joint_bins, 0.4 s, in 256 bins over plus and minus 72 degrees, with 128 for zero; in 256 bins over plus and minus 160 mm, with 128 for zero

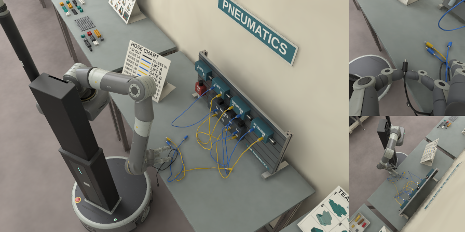R joints 87 71 -29 109 -82 -86 96, 69 -363 32, 70 17 -69, 37 -92 14, 5, tips 0 -20 160, 30 110 168, 0 8 161, -30 116 164. Torso joints 953. Base. Camera -719 -960 1515, 57 31 -76, 46 -89 -2

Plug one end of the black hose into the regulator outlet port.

126 123 126 132 127 126 130 0 128 128 128 128 120 132 128 128 128 128 120 133 128 128 128 128
